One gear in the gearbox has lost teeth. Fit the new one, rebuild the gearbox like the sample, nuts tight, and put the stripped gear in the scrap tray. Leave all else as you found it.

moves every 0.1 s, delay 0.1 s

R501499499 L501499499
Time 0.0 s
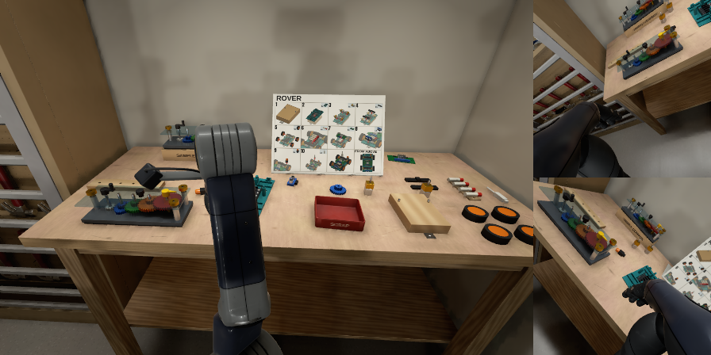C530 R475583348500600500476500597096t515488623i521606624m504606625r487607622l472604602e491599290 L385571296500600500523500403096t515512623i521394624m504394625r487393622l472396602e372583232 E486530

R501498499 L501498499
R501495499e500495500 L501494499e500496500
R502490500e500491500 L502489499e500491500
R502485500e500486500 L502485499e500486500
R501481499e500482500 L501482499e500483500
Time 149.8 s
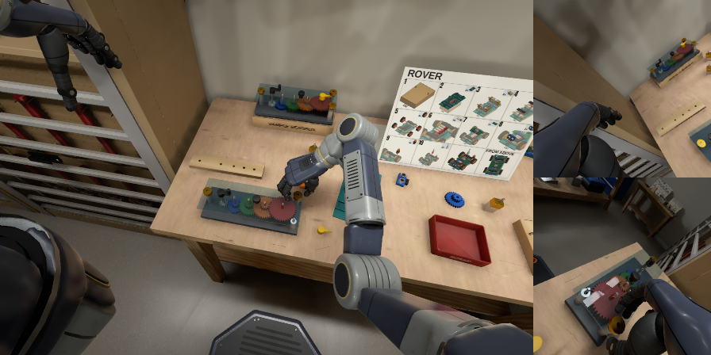C555 R520650341500600500401500486035t516522625i524571625m506571625r490540562l479539556e542618276 L426563343500600500479500402096t515512623i521394624m504394625r487393622l472396602e387575291 E512555

R500499499500516500500r500501503
R500500498501529500500r500500502l500500502
R500500498501542500500r500500502l500500502e492518465
R501500498500548500500
R501500498500550500500l501500502
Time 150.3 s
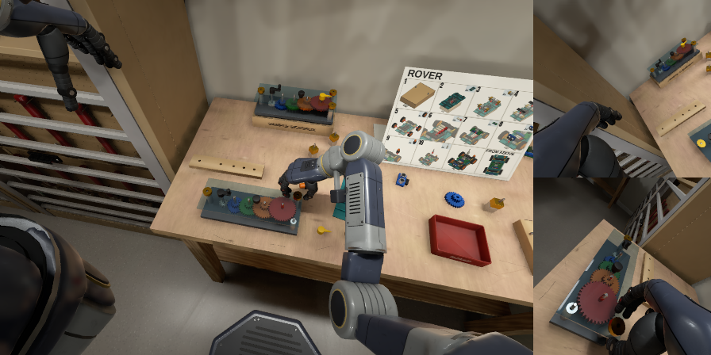C555 R519650341500600500411500547035t516522625i524571625m506571625r490540566l478539559e540626261 L426563343500600499479500402096t515512623i521394624m504394625r487393622l472396602e387575291 E512555

R501500499500551500500
R501500499500551500500
R500500499501551500500
R500500499501550500500
R500500499500550500500
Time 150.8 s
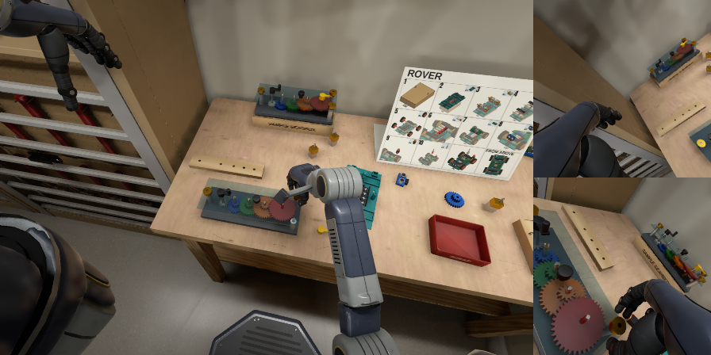C555 R520650341500600500489500599035t516522625i524571625m506571625r490540566l479539560e540630246 L426563344500600499479500402096t515512623i521394624m504394625r487393622l472396602e387575292 E512555

R499500500500551500500e479494507
R499500500500551499500
R500500499499551499500
R501500499499551500500
R501500499500551500500
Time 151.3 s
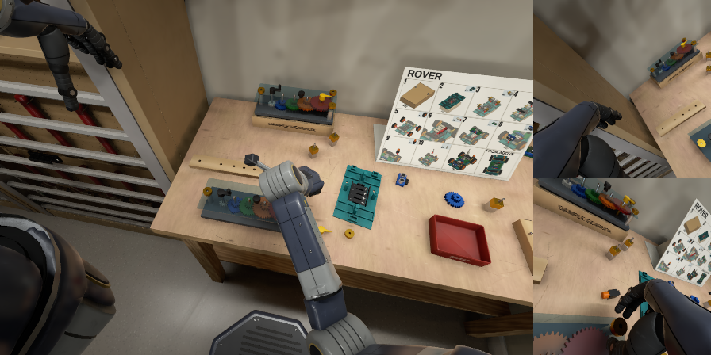C555 R520650342499600501576500564035t516522625i524571625m506571625r490540566l479539560e527625254 L426563344500600500479500402096t515512623i521394624m504394625r487393622l472396602e387575291 E512555

R501499498499546499500
R500499498499535499500
R501499498500522500500
R501499498500509500500
hold
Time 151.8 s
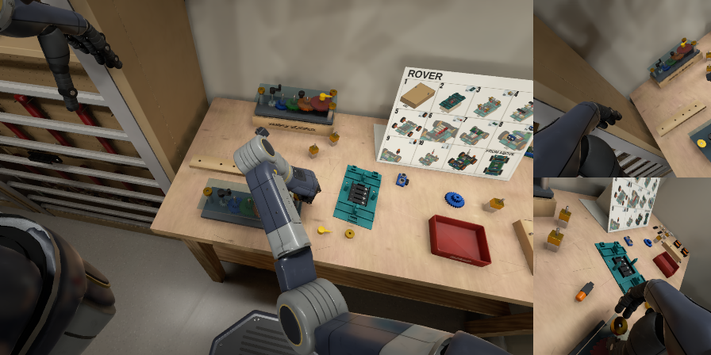C555 R521650341500600501599499514035t516522625i524571625m506571625r490540566l479539560e517616263 L427563343500600499479500402096t515512623i521394624m504394625r487393622l472396602e387575291 E512555

hold
hold
Rt499506500i500495500m500495500
hold
Ri500494500m500495500
Rt500505500i500495500m500495500
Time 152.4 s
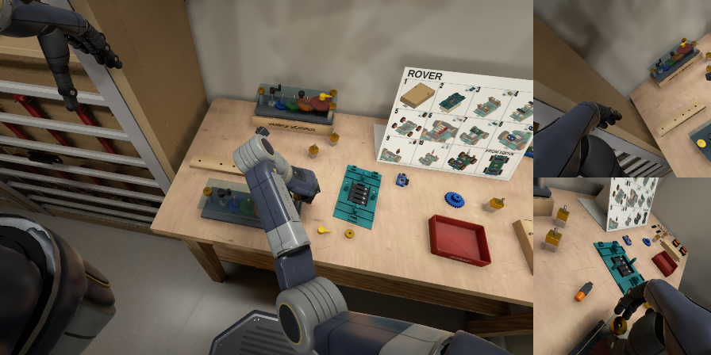C555 R520650341501600500599499514025t515527625i524567626m506567625r490540566l479539560e517616264 L426563343500600500479500402096t515512623i521394624m504394625r487393622l472396602e387575291 E512555

Rt501505499i500497499m500498499r500500499l500500499
Rt501512497i499495498m500495498r500500497l500500498
Rt502519493i499492497m500492496l500500497
Rt502520493i499491497m500491496r500500497
R501499499500496500500m499491497r500500497l501500497
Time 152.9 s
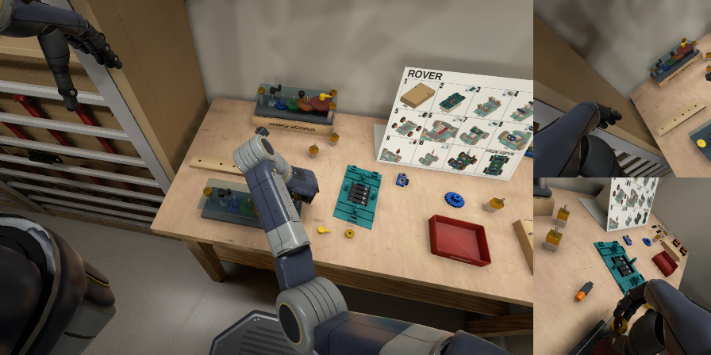C555 R520650341500600500599500514017t516531624i524563625m506564624r490540564l479539557e517616264 L426563343500600499479500402096t515512623i521394624m504394625r487393622l472396602e387575291 E512555

R502498499500487500500t501519494r500500497
R502498499500476500500r500500497l501501498
R501499499500467500500m500492497r500500497l500500498
R502499499500461500500
R502498499500459500500r500501497l500500498e523517477
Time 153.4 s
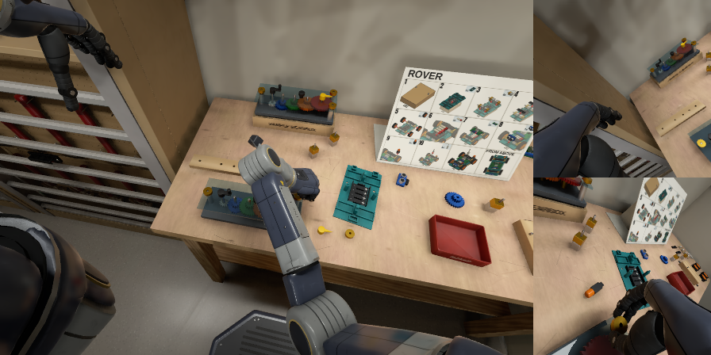C555 R520650341501600500585500553017t516531624i524562624m506563625r490540559l479539554e526624255 L427563343500600500479500402096t515512623i521394624m504394625r487393622l472396602e387575291 E512555

R502498500501459500500
R502499500501459501500
R502499500500459501500t500520493i498493498r500501499l500501499
R502499500500459500500
R502499500501459500500
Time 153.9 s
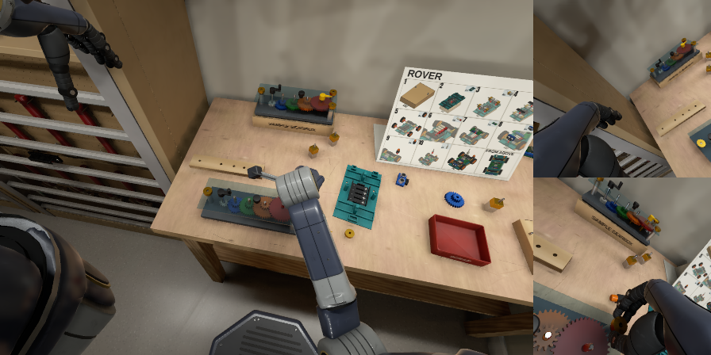C555 R520650341500600499522501597017t516530624i524562624m506563624r490542557l479540552e538630247 L426563344500600500479500402096t515512623i521394624m504394625r487393622l472396602e387575292 E512555

R502499500501459500500t499520493r499501499l500501499
R502499500501460501500
R502498500500460501500
R502498500500459500500
R501498500501458501500
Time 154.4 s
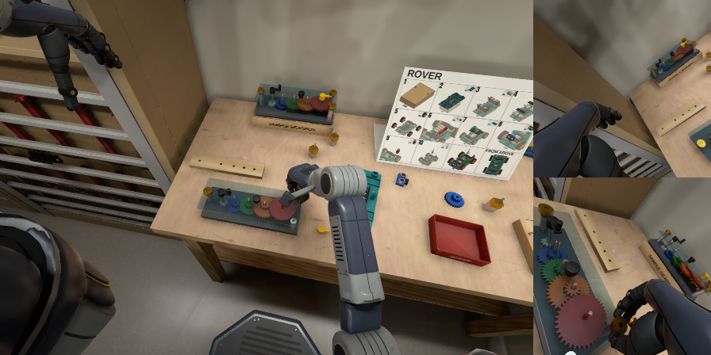C555 R520650341501600499448501585017t516531624i523562625m506563625r489542556l478541551e541629252 L426563344500600500479500402096t515512623i521394624m504394625r487393622l472396602e387575292 E512555

R501498500501459501500e496489531
R501498501500459501500
R501498501500459500500t498519494r500501500
R501498501500459500500
R501497501500464501500
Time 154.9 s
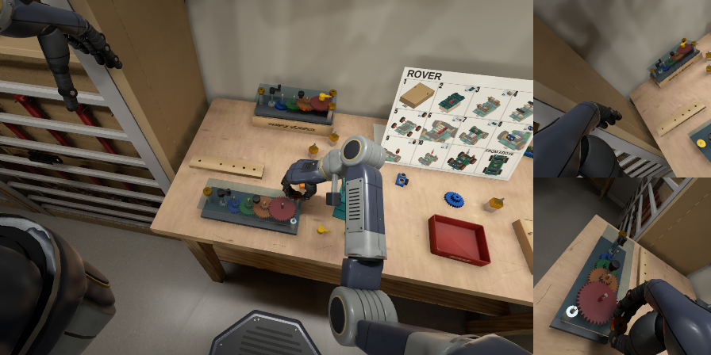C555 R520650341501600500403501523017t516531624i523562625m506563625r490543556l478541551e541622269 L426563344500600500479500402096t515512623i521394624m504394625r487393622l472396602e387575292 E512555

R501498501500472501500
R501498501500482501500
R500498501501492500500t497519494
R500498501501498500500
hold
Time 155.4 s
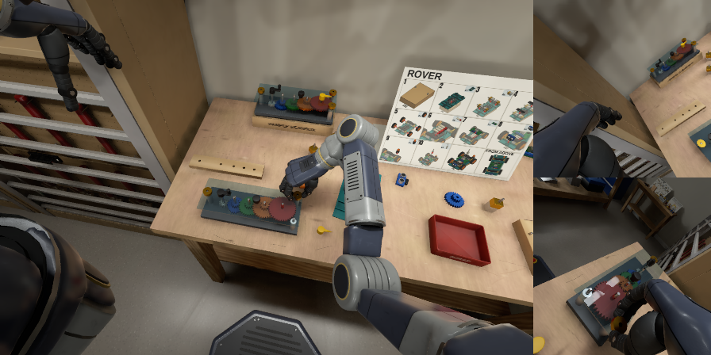C555 R520650341501600500401501486017t516531624i523562625m506563625r490543556l478541551e542618276 L426563344500600500479500402096t515512623i521394624m504394625r487393622l472396602e387575291 E512555

hold
Rt499510497i500496499m500495498
Rt501500500i500499500m500499500
Rt500498500i500502500m500501500
Rt500497500i499503500m500503500
Rt499497500i499504500m500504500
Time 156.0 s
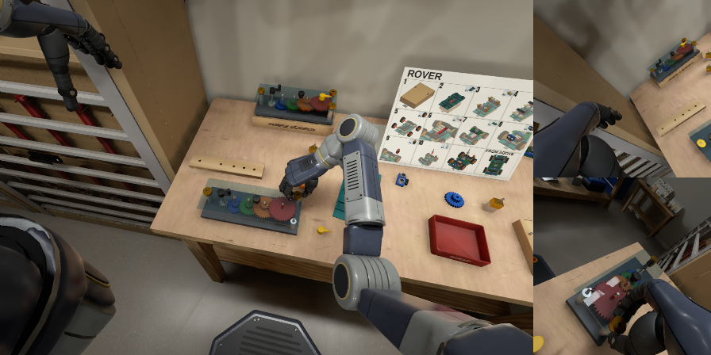C555 R520650341500600500401500486022t516528625i523565625m506565625r490543556l478541551e542618276 L426563344500600499479500402096t515512623i521394624m504394625r487393622l472396602e387575291 E512555

Rt499494500i500506500m500506500r500499502l500499501
Ri500506500r500500504l501497503
Ri501503500r500499504l501498505
hold
Rr500497504
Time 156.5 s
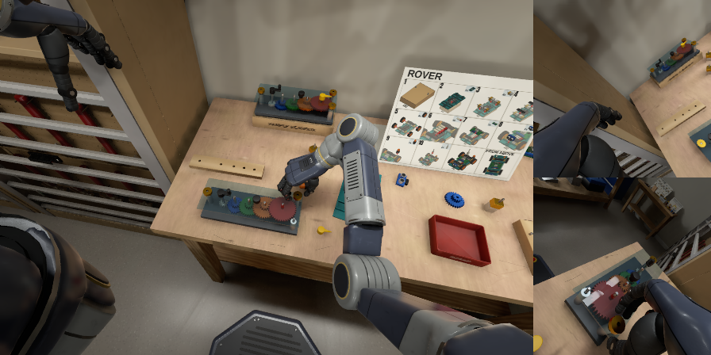C555 R520650341500600500401500486034t515522625i524571625m506571625r490542560l479539555e542618276 L426563343500600500479500402096t515512623i521394624m504394625r487393622l472396602e387575291 E512555

R501499499500506500500r500498505l500501503
R501500499500516500500l500500504
R500500498500529500500l500500503
R500500498500542500500i500501500r500500501e492518466
R501499498501548500500
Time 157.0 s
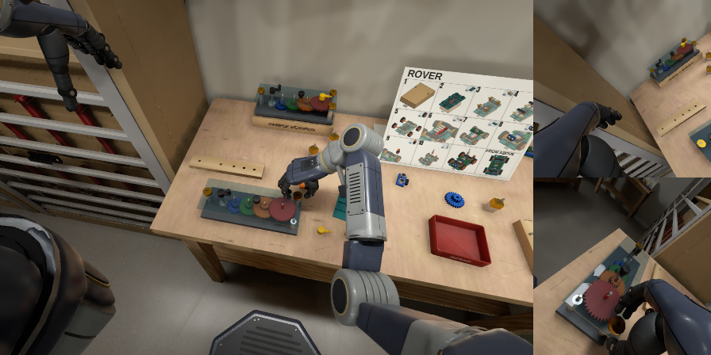C555 R520650341500600500404501529034t515522625i524571625m506571625r490540565l478539559e540624266 L426563343500600499479500402096t515512623i521394624m504394625r487393622l472396602e387575291 E512555

R501499498501550500500
R500500499500551500500
R500500499500551500500
R501500499501550500500
R500500499501550500500
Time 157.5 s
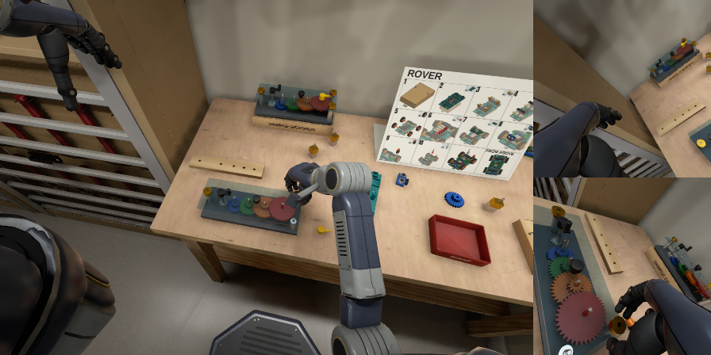C555 R520650341500600500470500595034t515522625i524572625m506571625r490540566l478539559e541630247 L426563344500600499479500402096t515512623i521394624m504394625r487393622l472396602e387575291 E512555

R500500499500551500500
R500499499500551500500e479494506
R500499499500551500500
R499500499500551500500
R500500499499551499500
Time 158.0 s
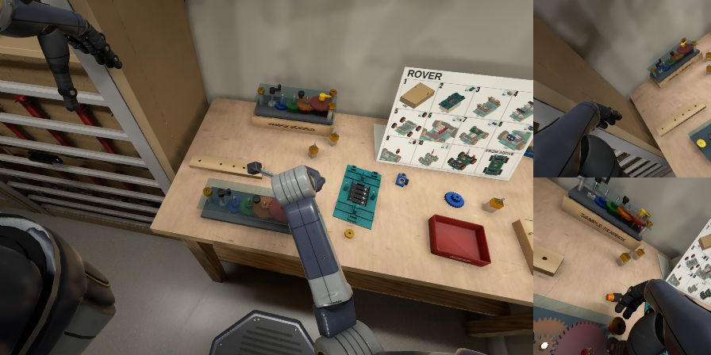C555 R520650341499600501563500578034t515522625i524572625m506571625r490540566l478539559e530627250 L426563344500600500479500402096t515512623i521394624m504394625r487393622l472396602e387575291 E512555

R500500499499551499500
R500500499499546499500
R500499498499535500500
R501498498500522500500
hold
